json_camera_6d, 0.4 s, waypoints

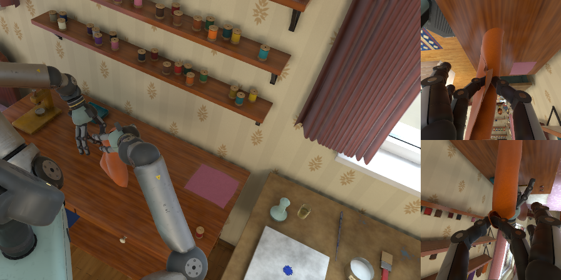R -296 -29 1103, -39 -25 89, -84 49 -23, 0, tips 0 -6 145, 23 78 145, 0 6 149, -23 78 145. L -417 -3 1272, 37 81 45, 57 -58 58, 0, tips 0 9 146, 23 -78 145, 0 -9 148, -23 -77 145. Camera 2016, 15 -68 -72
{"right": {"position": [-0.296, -0.029, 1.103], "rotation": [0.377, 0.835, 0.400, -0.842, 0.489, -0.227], "gripper": 0.000, "thumb": [0.000, -0.006, 0.145], "index": [0.023, 0.078, 0.145], "middle": [0.000, 0.006, 0.149], "ring": [-0.023, 0.078, 0.145]}, "left": {"position": [-0.417, -0.003, 1.272], "rotation": [-0.731, -0.044, 0.681, 0.573, -0.582, 0.578], "gripper": 0.000, "thumb": [0.000, 0.009, 0.146], "index": [0.023, -0.078, 0.145], "middle": [0.000, -0.009, 0.148], "ring": [-0.023, -0.077, 0.145]}}

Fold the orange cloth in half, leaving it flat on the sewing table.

{"right": {"position": [-0.308, -0.023, 1.100], "rotation": [0.112, 0.940, 0.322, -0.905, 0.230, -0.357], "gripper": 0.000, "thumb": [0.000, 0.006, 0.140], "index": [0.023, 0.078, 0.145], "middle": [0.000, -0.016, 0.138], "ring": [-0.023, 0.078, 0.145]}, "left": {"position": [-0.429, -0.021, 1.273], "rotation": [-0.721, -0.152, 0.676, 0.626, -0.561, 0.541], "gripper": 0.000, "thumb": [0.000, -0.006, 0.140], "index": [0.023, -0.078, 0.145], "middle": [0.000, 0.013, 0.137], "ring": [-0.023, -0.078, 0.144]}}
